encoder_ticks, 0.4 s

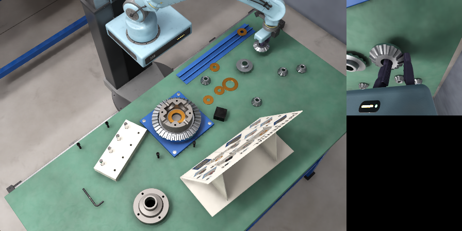R joints -20 47 26 85 -40 62 36, 536 343 47, 0 1 -100, 0 100 1, 26. Torso joints 488. Base. Camera 1175 -712 1453, -39 30 -87, 66 75 -4
1820,2579,2344,3015,1593,2759,2455,26,488,0,0,2048

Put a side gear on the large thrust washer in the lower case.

1816,2576,2342,3011,1590,2771,2451,17,488,0,0,2048
